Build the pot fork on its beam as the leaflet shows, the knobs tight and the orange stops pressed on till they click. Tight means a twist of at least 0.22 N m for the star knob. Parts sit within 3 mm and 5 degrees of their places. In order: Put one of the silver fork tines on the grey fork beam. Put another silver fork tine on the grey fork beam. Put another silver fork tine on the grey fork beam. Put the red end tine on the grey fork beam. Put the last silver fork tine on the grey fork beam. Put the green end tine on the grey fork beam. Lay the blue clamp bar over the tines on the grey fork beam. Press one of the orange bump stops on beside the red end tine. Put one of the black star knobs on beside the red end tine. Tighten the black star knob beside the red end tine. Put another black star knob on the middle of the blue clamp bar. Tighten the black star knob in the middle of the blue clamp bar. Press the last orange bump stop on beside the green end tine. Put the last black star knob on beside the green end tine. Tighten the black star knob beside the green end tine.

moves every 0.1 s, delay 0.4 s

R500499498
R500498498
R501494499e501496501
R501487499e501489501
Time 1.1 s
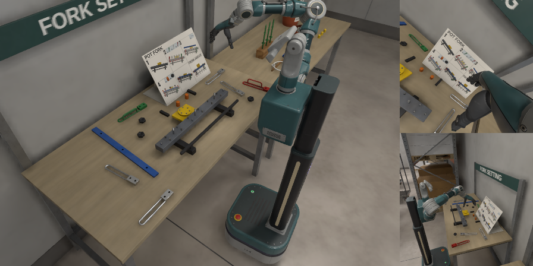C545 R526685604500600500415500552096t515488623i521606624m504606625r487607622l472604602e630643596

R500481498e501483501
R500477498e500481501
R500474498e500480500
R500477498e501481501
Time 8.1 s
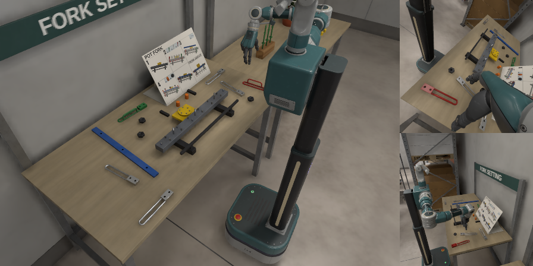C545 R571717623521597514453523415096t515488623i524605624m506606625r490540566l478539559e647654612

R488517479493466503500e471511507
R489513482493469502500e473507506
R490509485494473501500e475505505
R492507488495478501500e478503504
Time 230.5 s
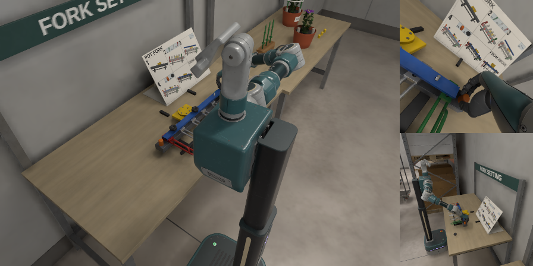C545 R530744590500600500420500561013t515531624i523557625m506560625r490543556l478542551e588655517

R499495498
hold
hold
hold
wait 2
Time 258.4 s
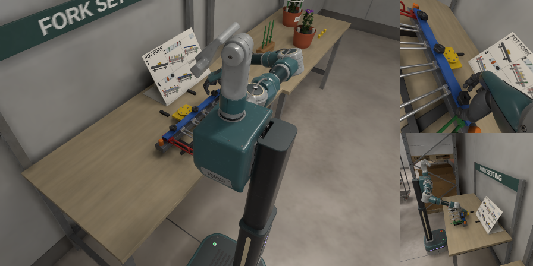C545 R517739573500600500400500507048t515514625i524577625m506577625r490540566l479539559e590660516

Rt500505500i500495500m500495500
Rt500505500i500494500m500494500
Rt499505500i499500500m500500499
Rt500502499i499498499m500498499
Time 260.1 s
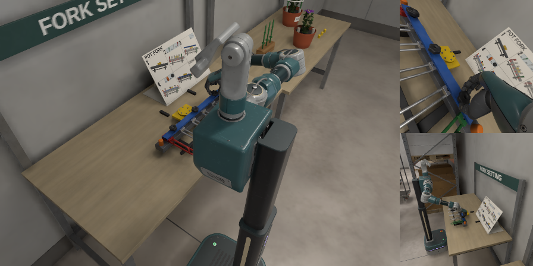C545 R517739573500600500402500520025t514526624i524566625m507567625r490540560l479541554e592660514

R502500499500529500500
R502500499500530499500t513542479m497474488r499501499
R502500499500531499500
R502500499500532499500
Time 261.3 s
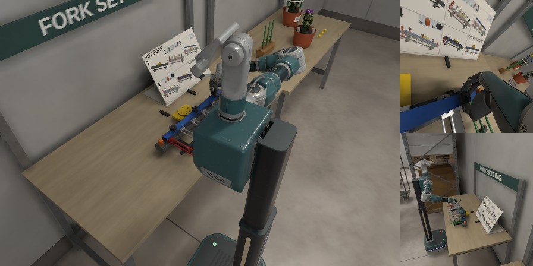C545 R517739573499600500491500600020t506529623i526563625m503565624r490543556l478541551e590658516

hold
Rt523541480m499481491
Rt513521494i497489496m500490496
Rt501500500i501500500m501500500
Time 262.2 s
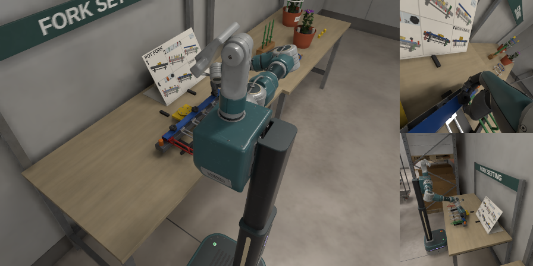C545 R517739573500600500514500599023t504527623i526565625m505566625r490543556l478541551e585658519

Rt507487501i499515499m500514500
Rt507490501i498512500m501511500r500497504l501497504
Rt505495501i499505500m501505500r500499505l501499505
Rr500499505
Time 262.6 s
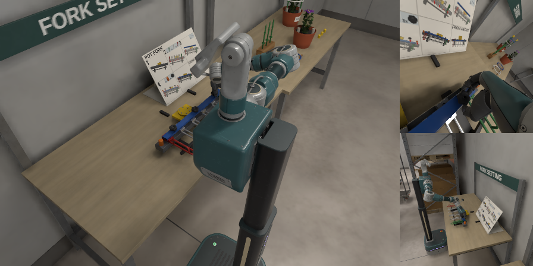C545 R518739573500600500516500599029t506524623i525569625m506569625r490543556l478541551e585658519

Ri500498500r500500504
R500491499l500500502
R501479499t501500500i500500501m500501500r500500501
R509468501500502500500t501499500i500502500m500502500e515503489
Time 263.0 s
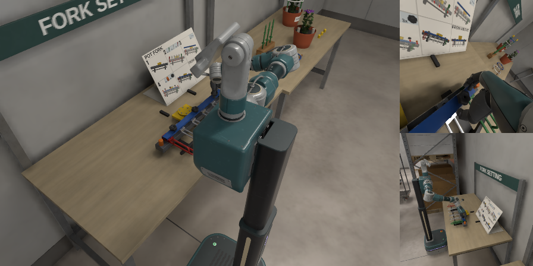C545 R518739573500600500516500599053t514513624i524582625m506580625r490540563l479539557e585658519

R521464504500505500500t501500500i500501500m500501500e520507484
R531462508500507500500t500497500i500503499m500503500
R538460511500508500500t500499500i500501500m500501500
R535464510500508500500t500496500i500503500m500504500
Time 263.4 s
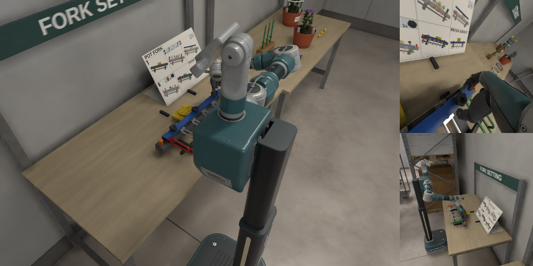C545 R518734574500600500516500599053t515513624i524581626m507581625r490540566l479539560e586658518

R526472507500506500500
R515483504500504500500i500502500
hold
hold
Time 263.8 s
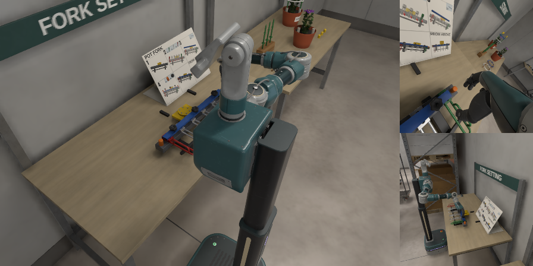C545 R531718578500600500526500596057t515511625i524583625m507583625r490540566l479539560e596660511

hold
hold
hold
hold
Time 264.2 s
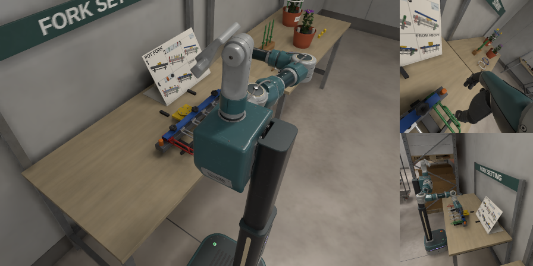C545 R537712579499600500531500595062t515508625i524585625m507586625r490540566l479539560e599661508

hold
hold
hold
hold
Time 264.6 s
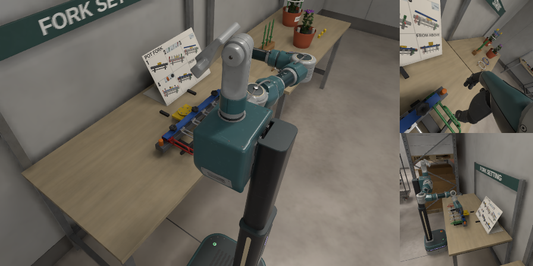C545 R537712579499600500531500595062t515508625i524585625m507586625r490540566l479539560e599661508

hold
hold
hold
hold
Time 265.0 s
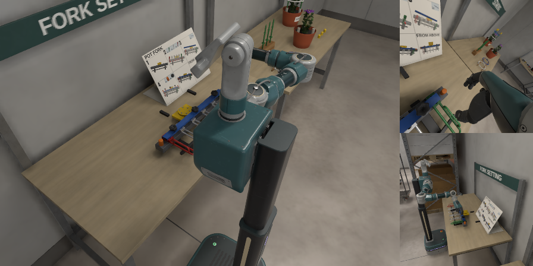C545 R537712579499600500531500595062t515508625i524585625m507586625r490540566l479539560e599661508

done
